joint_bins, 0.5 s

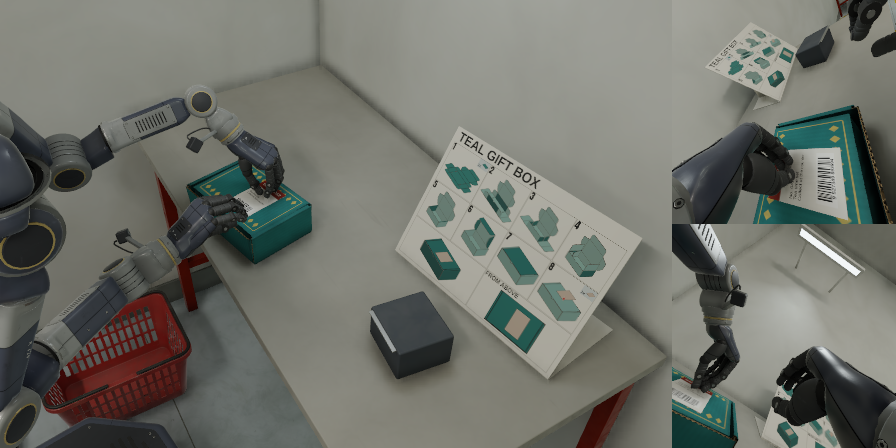R joints -3 -20 -28 99 48 37 -58, 458 -61 965, 90 0 -43, 43 0 90, 16, tips 15 32 124, 21 62 125, 4 62 125, -12 63 121, -27 65 109. L joints 9 40 -27 65 43 -69 -44, 598 52 890, 6 -4 -100, -55 83 -7, 4, tips 15 -38 125, 21 -56 126, 4 -56 126, -12 -56 122, -28 -59 109. Torso joints 632. Base. Camera 21 -927 1774, 47 59 -66, 78 -63 0

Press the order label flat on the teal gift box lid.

128 127 128 129 128 128 128 43 128 128 128 128 128 128 128 128 128 128 128 128 128 128 128 129 124 127 134 126 126 130 27 128 128 128 128 128 128 128 128 128 128 128 128 128 128 128 128 128 128 128
